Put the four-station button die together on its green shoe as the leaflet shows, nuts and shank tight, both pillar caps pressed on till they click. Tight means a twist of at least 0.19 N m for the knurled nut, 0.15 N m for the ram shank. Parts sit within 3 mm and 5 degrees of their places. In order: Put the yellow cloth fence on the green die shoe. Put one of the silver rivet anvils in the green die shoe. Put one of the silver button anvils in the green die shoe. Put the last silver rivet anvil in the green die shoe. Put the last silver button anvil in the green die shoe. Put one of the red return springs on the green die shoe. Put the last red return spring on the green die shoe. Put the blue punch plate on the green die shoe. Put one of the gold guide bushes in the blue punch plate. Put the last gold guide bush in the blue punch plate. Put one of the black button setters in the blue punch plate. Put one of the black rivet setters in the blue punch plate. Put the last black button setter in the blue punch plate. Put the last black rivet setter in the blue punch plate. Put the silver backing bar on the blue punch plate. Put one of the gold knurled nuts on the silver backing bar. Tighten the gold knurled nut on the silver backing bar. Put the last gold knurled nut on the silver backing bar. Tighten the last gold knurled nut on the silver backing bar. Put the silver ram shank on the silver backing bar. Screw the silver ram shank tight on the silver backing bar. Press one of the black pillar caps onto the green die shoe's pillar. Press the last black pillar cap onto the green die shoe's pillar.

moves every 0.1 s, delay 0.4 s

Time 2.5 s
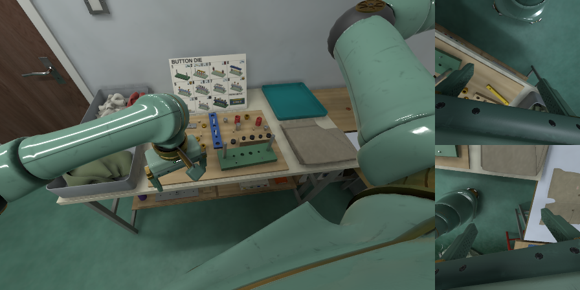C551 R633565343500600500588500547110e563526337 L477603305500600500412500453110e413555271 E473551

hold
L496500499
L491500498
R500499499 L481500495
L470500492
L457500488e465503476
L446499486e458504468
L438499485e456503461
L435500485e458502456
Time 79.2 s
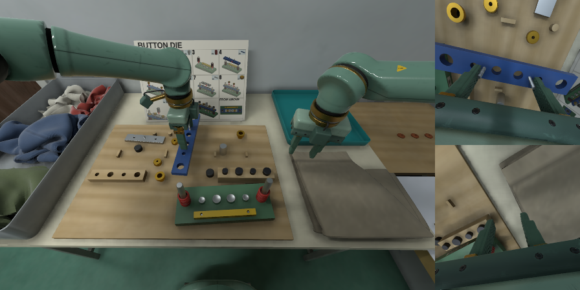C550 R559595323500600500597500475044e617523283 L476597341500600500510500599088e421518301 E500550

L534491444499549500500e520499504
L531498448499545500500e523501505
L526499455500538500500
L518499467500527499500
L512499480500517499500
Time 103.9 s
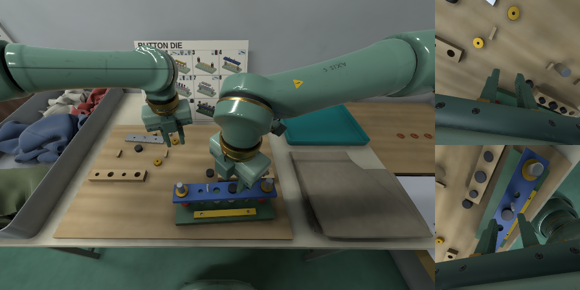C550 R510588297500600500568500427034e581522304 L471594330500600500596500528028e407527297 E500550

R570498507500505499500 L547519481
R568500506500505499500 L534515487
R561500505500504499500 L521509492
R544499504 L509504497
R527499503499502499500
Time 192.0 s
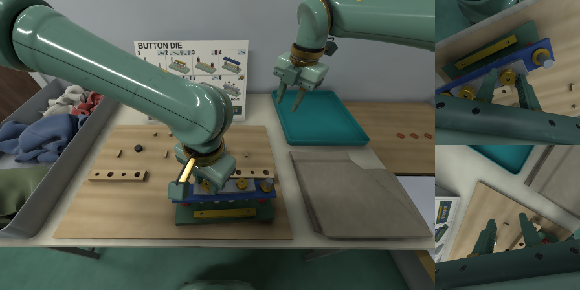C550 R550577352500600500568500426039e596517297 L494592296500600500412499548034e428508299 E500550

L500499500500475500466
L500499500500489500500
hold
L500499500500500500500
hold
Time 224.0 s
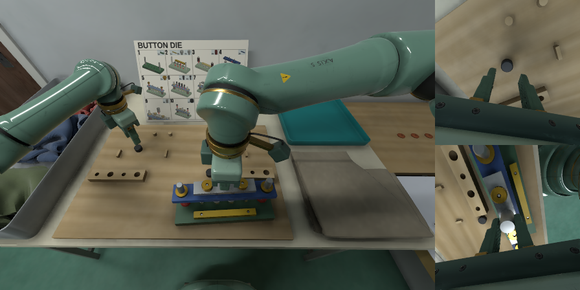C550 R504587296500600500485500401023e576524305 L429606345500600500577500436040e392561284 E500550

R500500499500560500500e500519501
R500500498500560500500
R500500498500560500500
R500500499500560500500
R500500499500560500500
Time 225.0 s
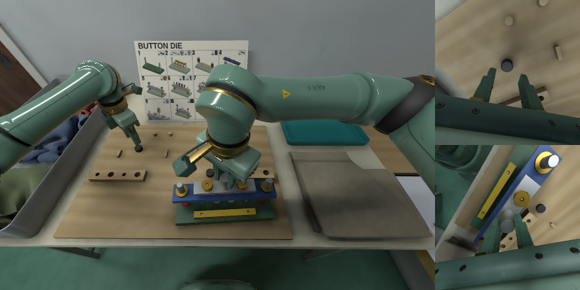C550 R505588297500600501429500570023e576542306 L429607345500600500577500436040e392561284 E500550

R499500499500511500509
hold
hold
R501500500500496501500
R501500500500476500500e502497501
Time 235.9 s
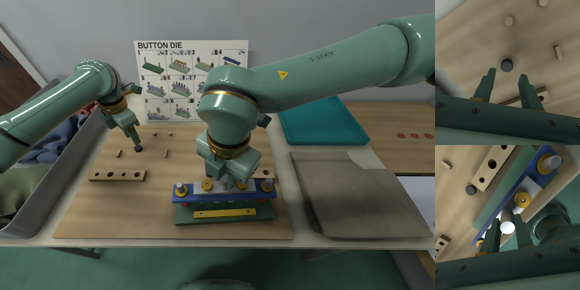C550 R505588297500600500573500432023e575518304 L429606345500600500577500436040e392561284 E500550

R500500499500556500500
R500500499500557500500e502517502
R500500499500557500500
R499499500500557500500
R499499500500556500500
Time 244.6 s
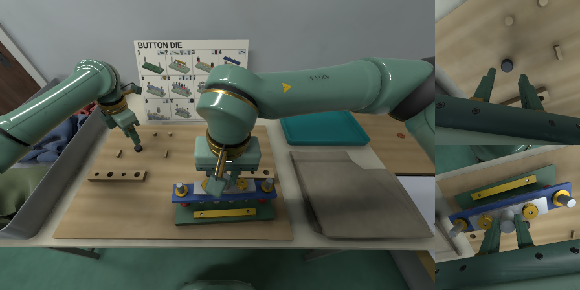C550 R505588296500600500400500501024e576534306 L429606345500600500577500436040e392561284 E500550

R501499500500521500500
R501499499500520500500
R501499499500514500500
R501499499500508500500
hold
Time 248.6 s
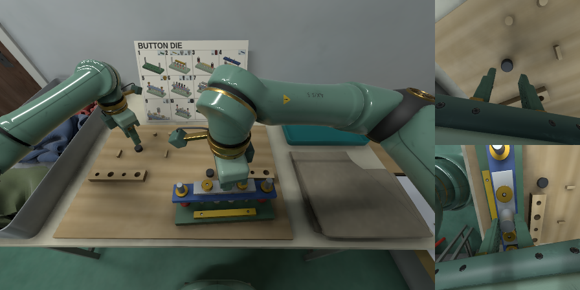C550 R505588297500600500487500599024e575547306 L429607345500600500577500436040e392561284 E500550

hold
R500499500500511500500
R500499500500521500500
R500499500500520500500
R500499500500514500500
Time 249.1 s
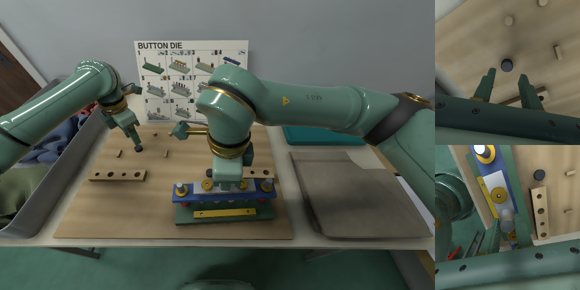C550 R505588297500600500503500600024e575548305 L429607345500600500577500436040e392561284 E500550

R500499500500508500500
hold
hold
R500500500501501500514
R500500500501501500509
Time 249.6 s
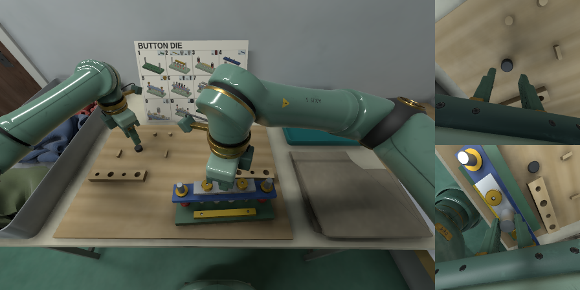C550 R505588297500600500527500596024e574550305 L429607345500600500577500436040e392561284 E500550

hold
hold
R500499499500497500500
R500499499500476500500
R500499500500453500500
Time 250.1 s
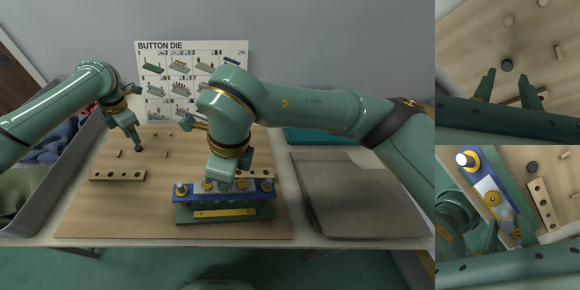C550 R505588297500600500529499596033e574551305 L429607345500600500577500436040e392561284 E500550

R500500500500441500500
R500500499500439500500e503484501
R500499499500439500500
R500499499500439500500
R500499500500439500500
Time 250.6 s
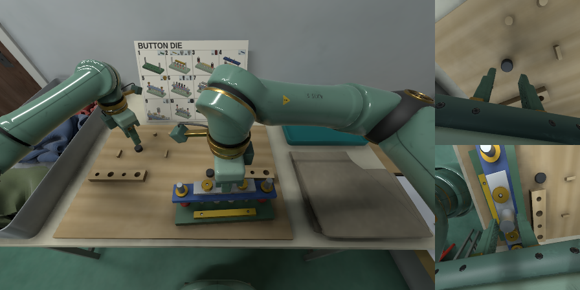C550 R505588297500600501484499599033e575547306 L429607345500600500577500436040e392561284 E500550

R499499500500439500500
R499499500500439500500
R500500499500442500500
R501500499500457500500
R501499499500475500467
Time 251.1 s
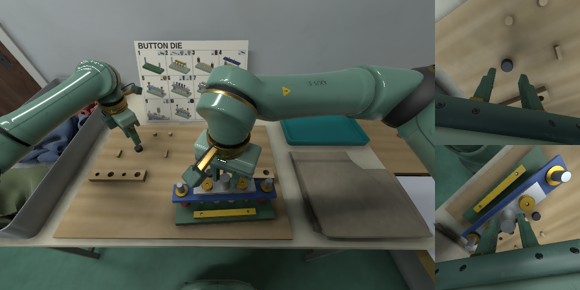C550 R505588297500600501404500529033e576538306 L429607345500600500577500436040e392561284 E500550

R501499499500489500500
hold
hold
hold
R500499500
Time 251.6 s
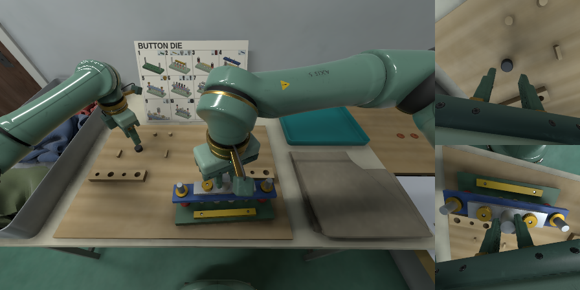C550 R505588297500600500411500454024e576530306 L429607345500600500577500436040e392561284 E500550

hold
hold
R500499500500510500500
R501499500500520500500
R501499500500520500500
R501499500500514500500
R501499500500508500500
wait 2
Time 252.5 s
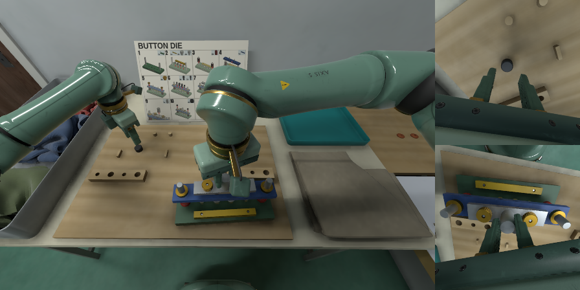C550 R505588297500600500406500465024e576531306 L429607345500600500577500436040e392561284 E500550

R501499500500502500514 L500502499
R501499500500502500511 L501507499
L500516500
R500499499 L500523501
R499495499 L499523500
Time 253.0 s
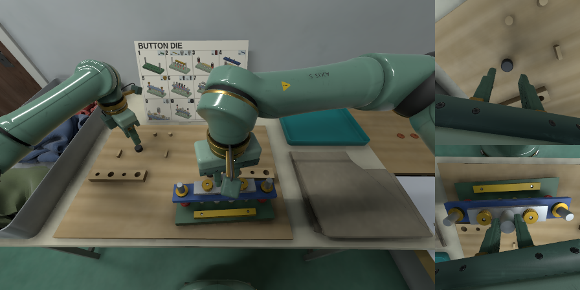C550 R505588297500600500403500476024e577532306 L429607345500600500577500436040e392561284 E500550

R499490499 L500518500
R499483500 L500512500
R500479502500499500500 L500508499
R503483508500496500500 L500504499
R508492515500492500505e509494497 L500501499500500500460
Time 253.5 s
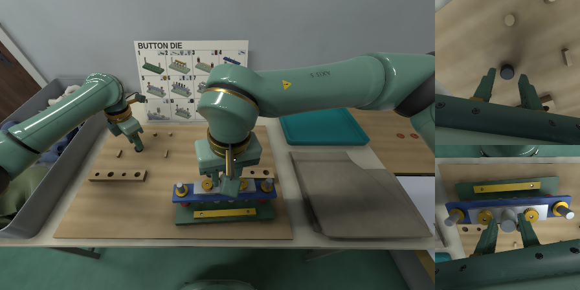C550 R505587297500600500403500478035e577532306 L429616345500600500577500436040e393566283 E500550

R515501527500485500500e516499496
R521508537500479500500
R527517546500475500500
R530524550501473500500
R528526547501475500500 L500495499
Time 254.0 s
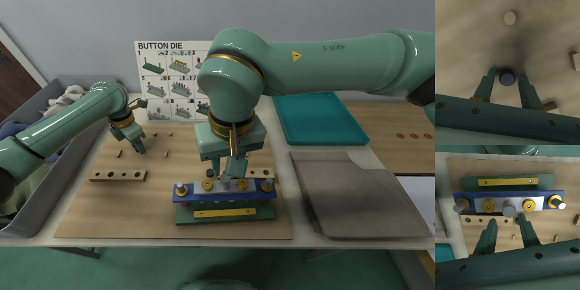C550 R506580300500600500404500472040e578527305 L429620345500600500577500436031e394568282 E500550

R524523540501479500500 L501489498
R516516528501485500500 L507479493
R510510517501490500500 L515471485
R504504507 L526462473500501500500
R501501502 L534456463
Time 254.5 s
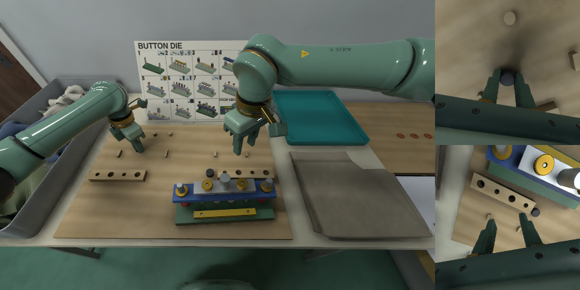C550 R519589324500600499425499434040e588529302 L429619345500600500576500436025e394568282 E500550

L540452456
L543453453
L545460454
L545469455
L545483454
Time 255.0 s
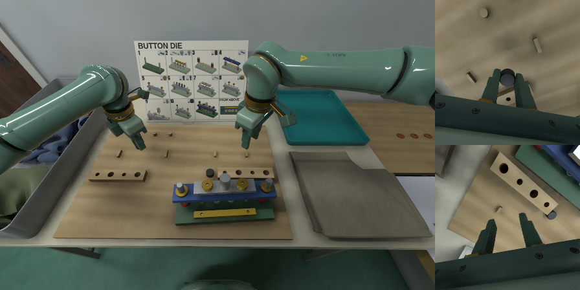C550 R524594332500600500436499423040e589530302 L439603335500600502576501435025e390560283 E500550

L544495454
L540501457499501499500
L533502462
L524500472
L516499483
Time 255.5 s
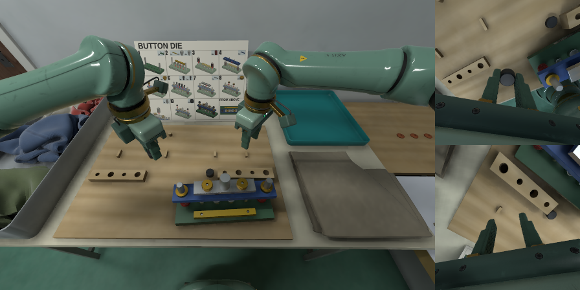C550 R524594332500600500436500423040e589530302 L462585312499600501576501435025e395545290 E500550

L508499492
hold
hold
L500499499
L500500499
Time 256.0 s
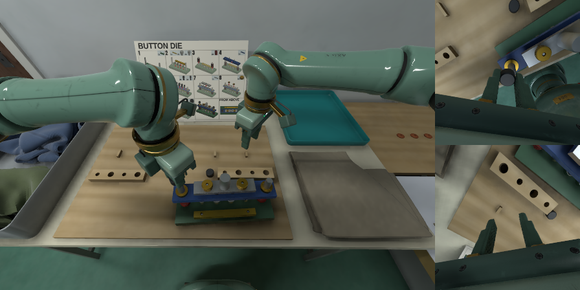C550 R524594332500600500436500423040e589530302 L477585296500600501575500434025e406541298 E500550

L500503499
L501505499
L501505499
L501504500
L500504500
L500504500
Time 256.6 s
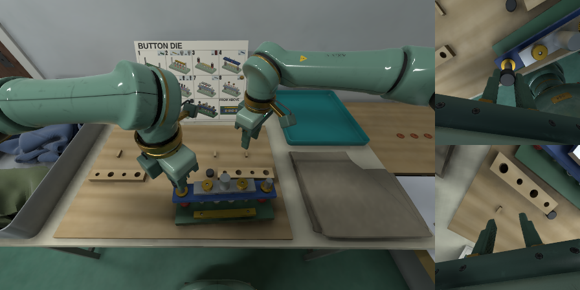C550 R524594332500600500436500423040e589530302 L478586295500600500576500434025e406542298 E500550

L500504499
L500503499
hold
L500501500
hold
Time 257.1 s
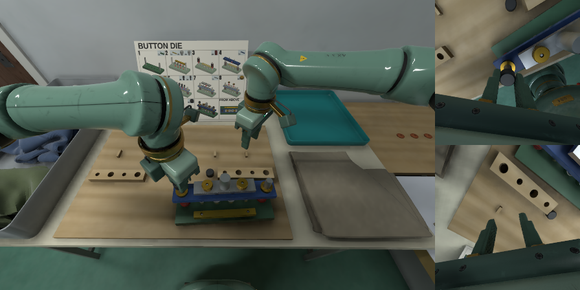C550 R524594332500600500436500423040e589530302 L478589295500600500575500434025e407544298 E500550

hold
L500501499
L500503499
L500505499
L501506499
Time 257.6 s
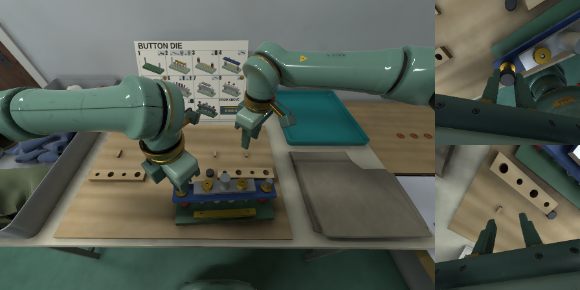C550 R524594332500600500436500423040e589530302 L478590295500600500575500434025e407545298 E500550

L500508500
L500509500
hold
hold
L500506500
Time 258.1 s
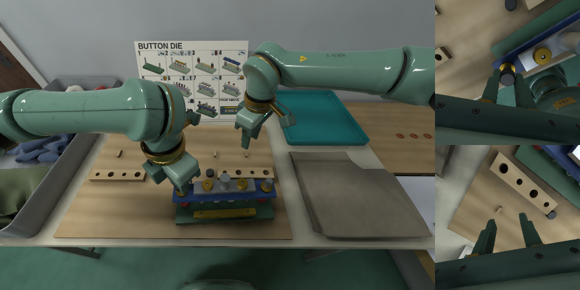C550 R524594332500600500436500423040e589530302 L478590295500600501575500434025e407546298 E500550

L499504500
hold
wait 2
L500501500
L500499500
L500498500
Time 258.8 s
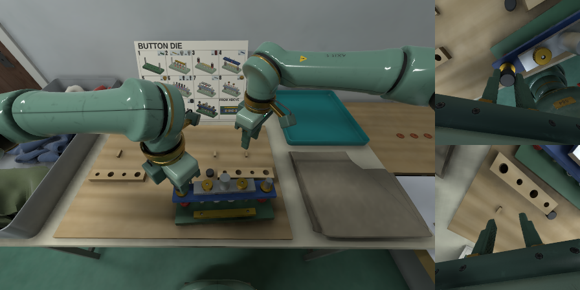C550 R524594332500600500436500423040e589530302 L478591295501600500575500434024e406546298 E500550

L500497500
hold
hold
L500497500500500500514
L500497500500500500511
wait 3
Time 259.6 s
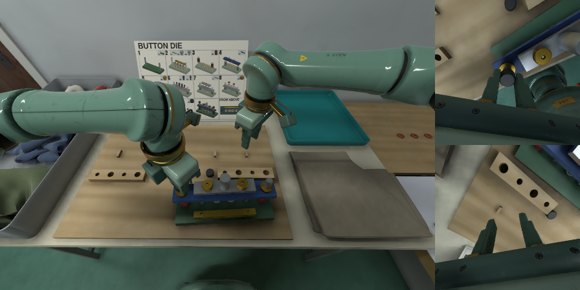C550 R524594332500600500436500423040e589530302 L478591295500600500575500434024e407546298 E500550

hold
L500497499
L500493499
L499485500e500491501
L498477501
R496499498 L491475504500500500540
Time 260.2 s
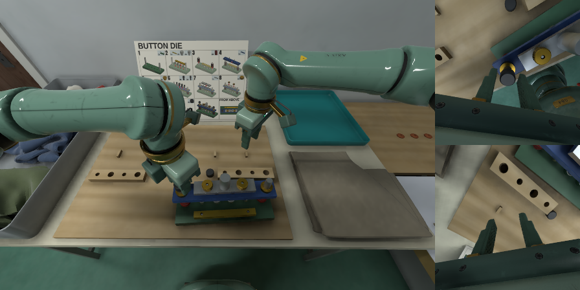C550 R524594332500600500436500423040e589530302 L478590295500600500575500434035e407545298 E500550

R490499496 L480480507500500501540
R476505491 L466488511500500500540
R460514485 L453494515
R449521481 L445498518
R447522480 L441499519
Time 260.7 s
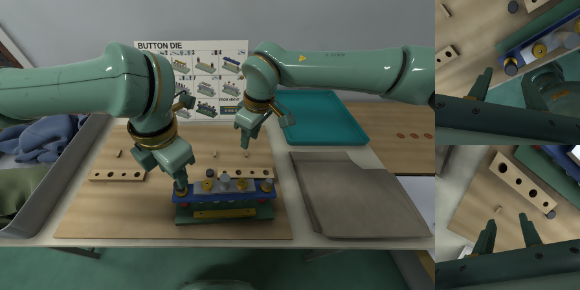C550 R522594332499600500436500423040e588530302 L476580296500600500575500434065e405539297 E500550

R456519482 L441500519
R469514486 L442500519500500501500
R483509492 L445501518
R494504497 L451501516
L461500513
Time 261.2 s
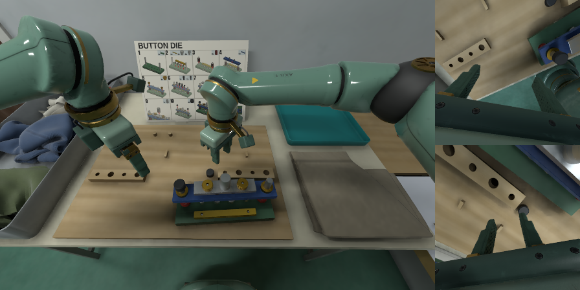C550 R501603323500600500436500423040e572536307 L449578305501600500575499434090e385539282 E500550

L474499508
L485500504
hold
hold
hold
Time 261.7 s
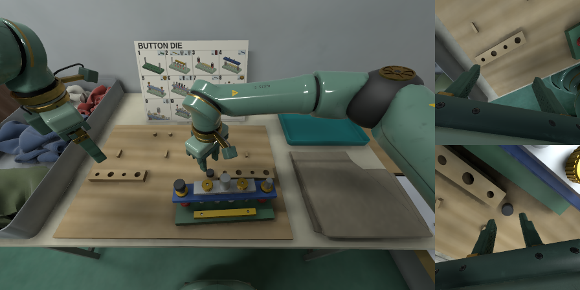C550 R494606321500600500436500423040e564539307 L424578313501600500575499434090e373541266 E500550

hold
R500503499
R500508499
R500516498
R501522498
R501523499
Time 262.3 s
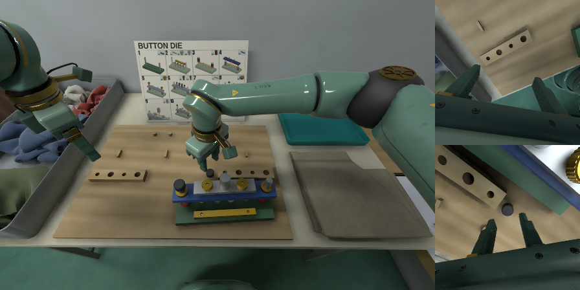C550 R494606321500600500436500423040e564539307 L422578314500600500575500434090e372541264 E500550

R500520500
R500513500
R499508499
R499504499
R500502499500500500460
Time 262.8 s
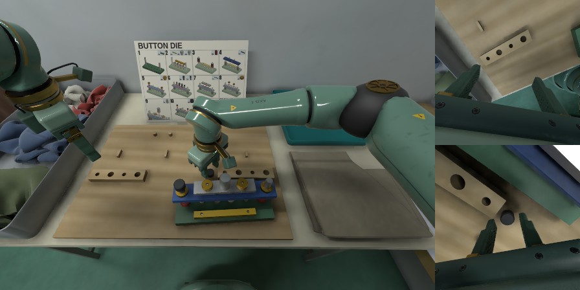C550 R494616320500600500436500423040e564544307 L422578314500600500575500434090e372541264 E500550

hold
hold
hold
hold
R500495499
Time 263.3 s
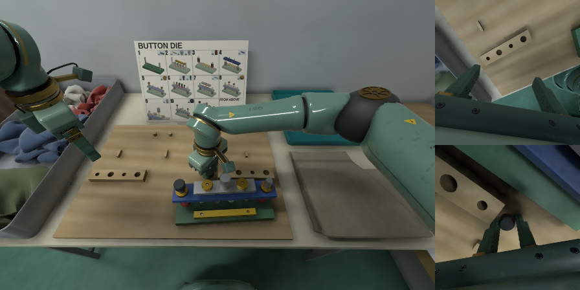C550 R494619320500600500436500423025e563547307 L422578314500600500575500434090e372541264 E500550

R500489499
R500480500
R501472500
R504463498
R509456495
R521452488
R535452480
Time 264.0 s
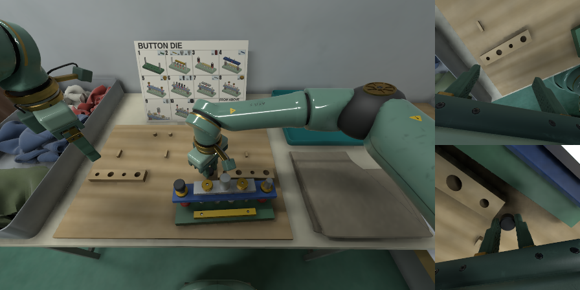C550 R494615320500600500436500423025e564544307 L422578314500600500575500434090e372541264 E500550

R548460471e551478488
R555472466e555487483
R555485466499499499500
R550494468
R537499476
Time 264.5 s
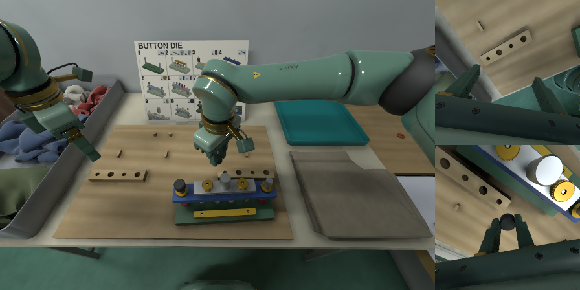C550 R503592316499600501436500423025e575530306 L422578314500600500575500434090e372541264 E500550

R523500485
R511500493
hold
hold
hold
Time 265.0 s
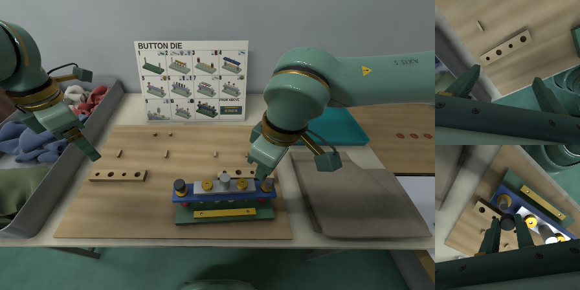C550 R528585300499600501437500423025e600526296 L422578314500600500575500434090e372541265 E500550

hold
R500502499
R501505498
R501506498
R501505499
R500504500
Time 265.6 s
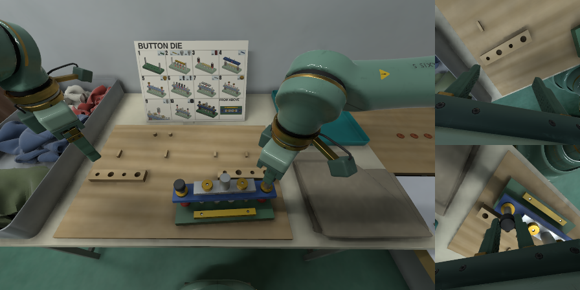C550 R531585299500600500437500423025e603526295 L422578314500600500575500434090e372541265 E500550

R500504500
R500504499
R501504499
hold
hold
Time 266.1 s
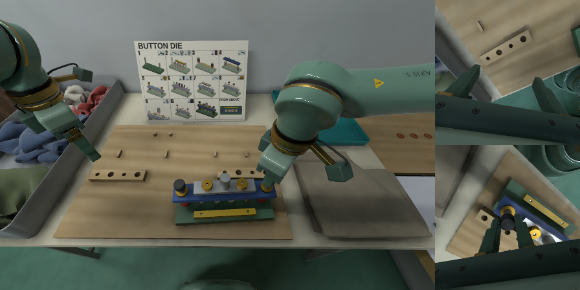C550 R531588298500600500437500423025e603528295 L422578314500600500575500434090e372541265 E500550

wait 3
R500500499
hold
hold
R501500499
hold
hold
R501502499
R501504499
R501505499
R500505499
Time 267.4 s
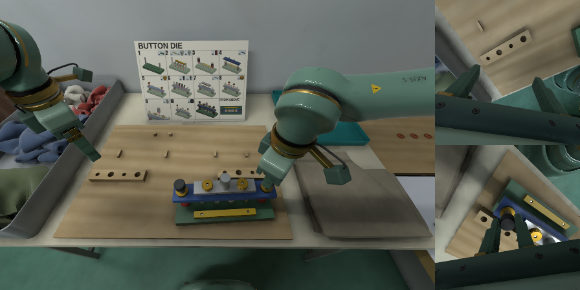C550 R531589298499600500437500423025e604529295 L422578314500600500575500434090e372541264 E500550

R500507499
R500508499
hold
hold
R501506499
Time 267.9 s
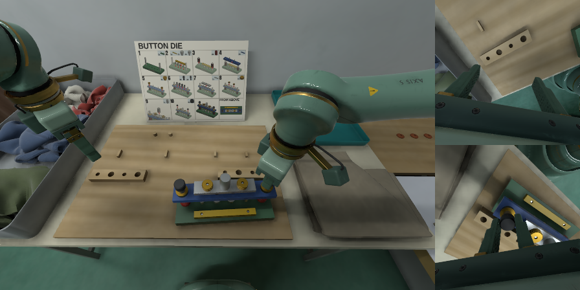C550 R531590298500600500437500423025e603530295 L422578314500600500575500434090e372541265 E500550

R501504499
hold
hold
R501502498
R501500498
R501499498
R501498498
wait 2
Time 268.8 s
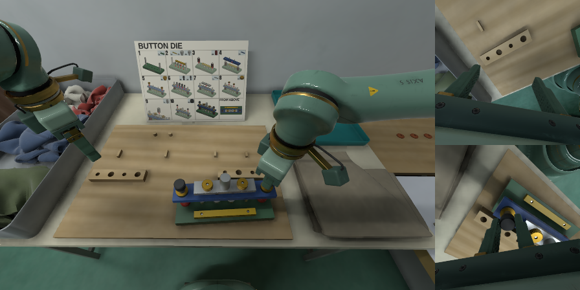C550 R531590298499600501437500423025e603530295 L422578314500600500575500434090e372541265 E500550

R501497498499500500514
R501497498499500500511
R500498499500500500500
R500500500
R500498501
R500493501
R502485501
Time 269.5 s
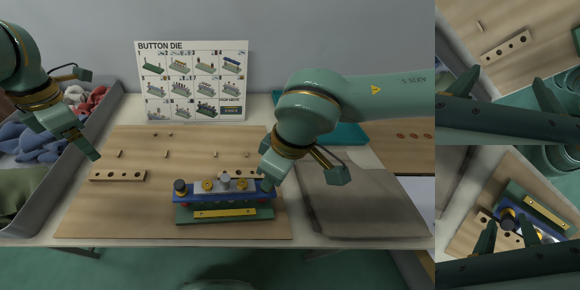C550 R531589298499600500437499423036e604529295 L422578314500600500575500434090e372541265 E500550

R505478501
R513477504500500500540
R524482508500500500540
R538489513500500500540
R550495517500500499521
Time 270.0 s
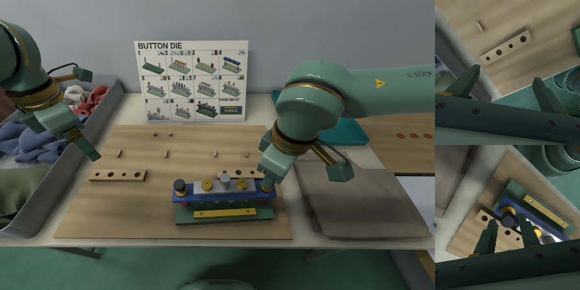C550 R532586298499600500437500423036e604528294 L422578314500600500575500434090e372541264 E500550

R557499520
R560500521
R557500520
R551499518
R540499514
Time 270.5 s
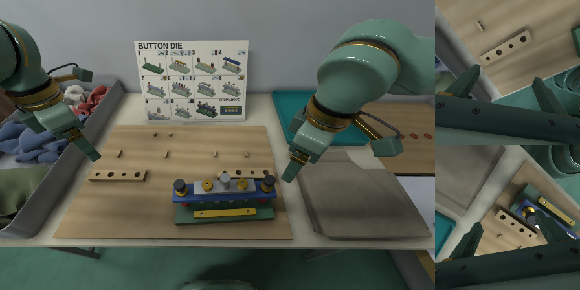C550 R547578304499600500437500423090e616524283 L422578314500600500575500434090e372541264 E500550

R527499510
R515500506
R506500502
R502500500
R500500499500500500500
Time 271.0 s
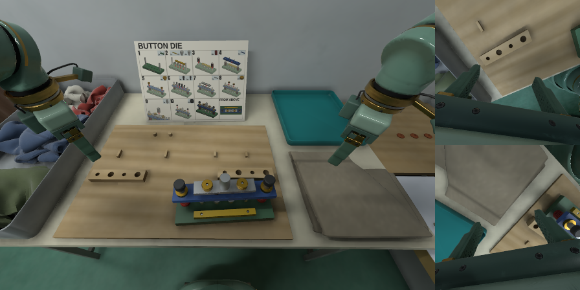C550 R574578314499600500437499423090e629526267 L422578314500600500575500434090e372541264 E500550

hold
hold
R500499500
hold
hold
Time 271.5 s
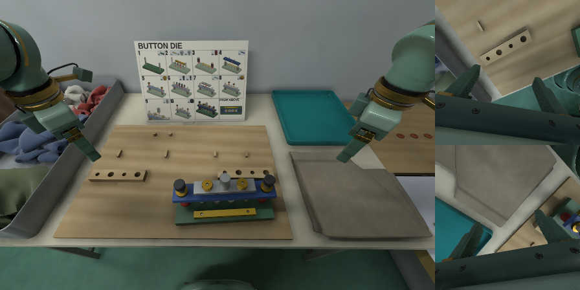C550 R578578316500600500437500423090e630526266 L422578314500600500575500434090e372541265 E500550

hold
hold
hold
hold
hold
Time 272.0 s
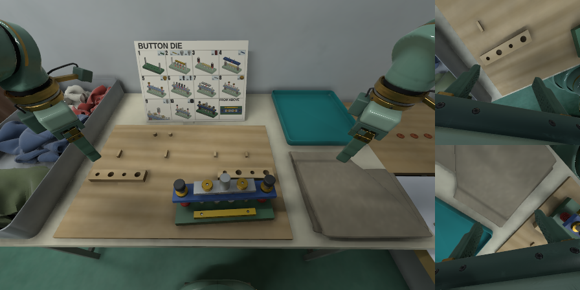C550 R578578316500600500437500423090e630526266 L422578314500600500575500434090e372541265 E500550

done
